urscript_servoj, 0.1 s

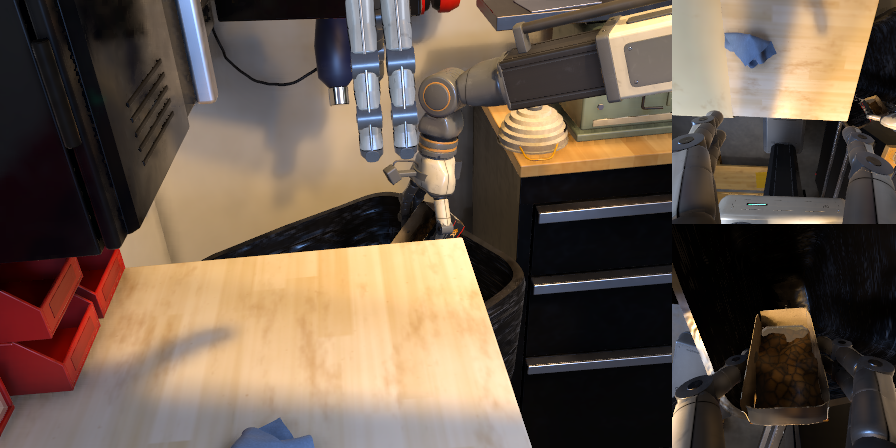R joints 31 73 112 9 -67 36, 530 -418 817, 17 6 -98, 34 -94 0, 62, tips 0 -37 145, 12 41 147, -12 43 147. L joints -14 116 216 0 -115 104, 610 33 1240, 1 0 -100, 0 -100 0, 126, tips 0 75 145, 12 -74 147, -12 -74 147. Torso joints 700. Camera 635 522 1430, 3 -85 -52, -100 2 -10
servoj([0.5401, 1.2820, 0.112, 0.1531, -1.1691, 0.6286]) # right
rq_move(129) # right
set_thumb([0.000, -0.037, 0.145]) # right
set_index([0.012, 0.041, 0.147]) # right
set_middle([-0.012, 0.043, 0.147]) # right
servoj([-0.2395, 2.0189, 0.216, -0.0004, -2.0110, 1.8097]) # left
rq_move(0) # left
set_thumb([0.000, 0.075, 0.145]) # left
set_index([0.012, -0.074, 0.147]) # left
set_middle([-0.012, -0.074, 0.147]) # left
set_torso([0.700])

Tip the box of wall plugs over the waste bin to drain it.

servoj([0.5061, 1.3007, 0.129, 0.0180, -1.2880, 0.6843]) # right
rq_move(159) # right
set_thumb([0.000, -0.013, 0.139]) # right
set_index([0.012, 0.021, 0.144]) # right
set_middle([-0.012, 0.023, 0.144]) # right
